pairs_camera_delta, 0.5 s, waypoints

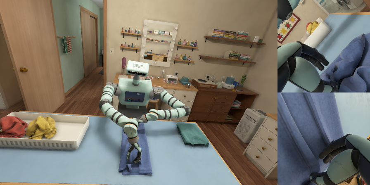R -43 399 743, -44 89 -9, 85 45 27, 31, tips 13 18 104, 18 61 105, 4 61 105. L -54 277 1002, -44 83 34, 89 38 24, 35, tips 12 -15 105, 18 -63 105, 3 -63 106. Base. Camera 1514, 11 -91 -41

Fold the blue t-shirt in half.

R: position x=-3 y=-46 z=+3 rotation rx=+1.3 ry=+6.6 rz=-0.1 grip=+1 thumb thumb_x=+0 thumb_y=-1 thumb_z=+0 index index_x=+0 index_y=+0 index_z=+0 middle middle_x=+0 middle_y=+0 middle_z=+0 | L: position x=+29 y=-33 z=-19 rotation rx=+1.6 ry=-2.7 rz=-4.6 grip=+1 thumb thumb_x=+0 thumb_y=+0 thumb_z=+0 index index_x=+0 index_y=+0 index_z=+0 middle middle_x=+0 middle_y=+1 middle_z=+0
